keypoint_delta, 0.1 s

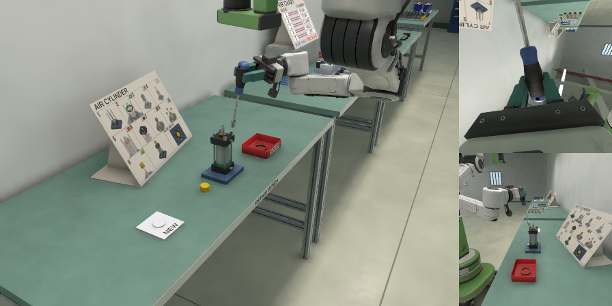R 40 327 1167, -81 1 -59, 57 24 -78, 32. Base. Camera 684, 0 45 89, 100 -1 0

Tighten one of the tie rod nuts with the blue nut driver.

R500512500518505476482489525 B500500500
